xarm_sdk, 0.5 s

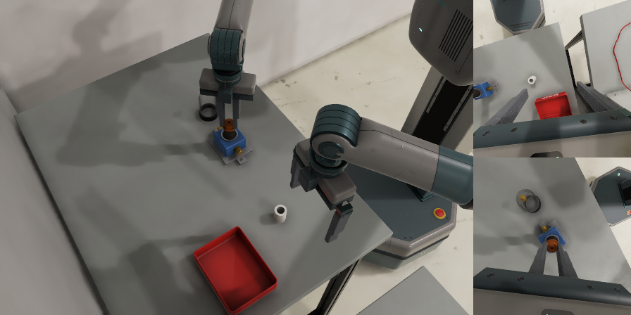R 712 -79 110, 0 0 -100, -81 58 0, 24. L 688 279 212, 0 0 -100, 0 100 0, 128. Camera 1019 607 1041, -24 -51 -82, -90 44 0
right.set_servo_cartesian([712.0, -78.6, 110.3, 179.8, 0.2, -125.7])
right.set_gripper_position(160)
left.set_servo_cartesian([687.7, 279.3, 212.5, -179.9, -0.1, -179.9])
left.set_gripper_position(850)

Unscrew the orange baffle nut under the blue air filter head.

right.set_servo_cartesian([712.3, -79.7, 110.5, 179.8, 0.2, -52.6])
right.set_gripper_position(91)
left.set_servo_cartesian([687.6, 279.3, 212.2, -180.0, -0.1, -180.0])
